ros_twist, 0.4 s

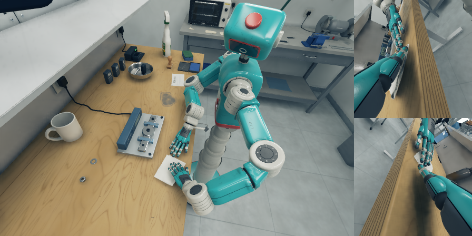R 204 239 959, 6 16 -99, 33 93 17, 21, tips 37 69 49, 18 96 63, 2 103 65, -12 97 63, -27 81 56. L 191 389 963, 22 -6 -97, -43 89 -15, 19, tips 37 -69 49, 18 -95 64, 2 -100 68, -12 -97 63, -26 -81 56. Camera 201 623 1550, 7 -68 -73, -98 -17 6

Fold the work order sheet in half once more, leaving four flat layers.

right_twist: {linear: {x: 0.001, y: 0.000, z: 0.000}, angular: {x: 0.00, y: 0.00, z: 0.00}}
right_gripper: {position: 0.018}
right_thumb: {thumb_x: 0.000, thumb_y: 0.000, thumb_z: 0.000}
right_index: {index_x: 0.000, index_y: 0.000, index_z: 0.000}
right_middle: {middle_x: 0.003, middle_y: -0.006, middle_z: 0.006}
right_ring: {ring_x: 0.000, ring_y: 0.000, ring_z: 0.000}
right_little: {little_x: 0.000, little_y: 0.000, little_z: 0.000}
left_twist: {linear: {x: -0.010, y: 0.000, z: -0.003}, angular: {x: 0.00, y: 0.00, z: 0.00}}
left_gripper: {position: 0.017}
left_thumb: {thumb_x: 0.000, thumb_y: 0.000, thumb_z: 0.000}
left_index: {index_x: 0.000, index_y: 0.000, index_z: 0.000}
left_middle: {middle_x: 0.000, middle_y: -0.002, middle_z: -0.002}
left_ring: {ring_x: 0.000, ring_y: 0.000, ring_z: 0.000}
left_little: {little_x: 0.000, little_y: 0.000, little_z: 0.000}
